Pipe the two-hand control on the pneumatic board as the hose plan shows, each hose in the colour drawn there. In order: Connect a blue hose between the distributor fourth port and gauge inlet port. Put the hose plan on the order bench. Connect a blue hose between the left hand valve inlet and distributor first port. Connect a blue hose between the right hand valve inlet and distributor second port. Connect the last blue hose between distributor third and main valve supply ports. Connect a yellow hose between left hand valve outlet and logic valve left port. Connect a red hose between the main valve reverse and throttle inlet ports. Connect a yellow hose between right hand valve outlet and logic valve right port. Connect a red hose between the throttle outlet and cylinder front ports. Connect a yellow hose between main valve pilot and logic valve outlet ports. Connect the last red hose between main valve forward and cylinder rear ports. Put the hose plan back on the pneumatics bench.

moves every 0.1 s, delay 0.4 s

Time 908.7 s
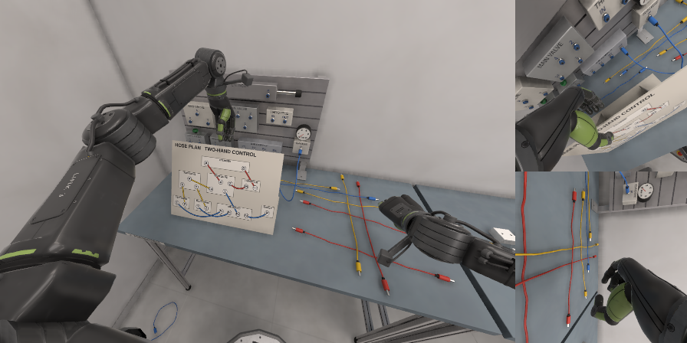C541 R610610324567571521471499596013t517527606i517567608m507543574r490541566l479539559e635560236 L474574383489587452479451416050t515486624i521421625m504421625r488420621l472418609e438541322 E514540

L499499499
hold
R500499499
hold
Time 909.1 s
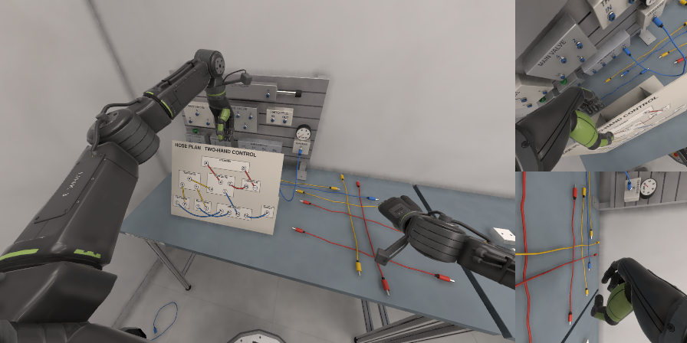C541 R610611324567571519473500596013t517527606i517567608m507543574r490541566l479539559e635560237 L474575384491587451480450415050t515486624i521421625m504421625r488420621l472418609e439541322 E514540

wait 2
E493499
E474497
E445493
E413489
E384485
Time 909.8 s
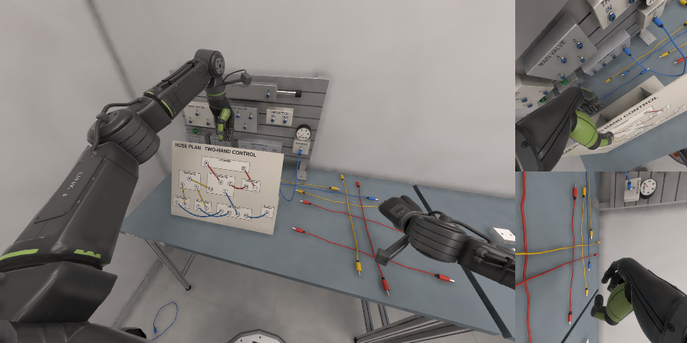C541 R610611324567571519473500596013t517527606i517567608m507543574r490541566l479539559e635560236 L474575384491587451480451415050t515486624i521421625m504421625r488420621l472418609e440541322 E514540

E361482
E345480
E337479
E339479
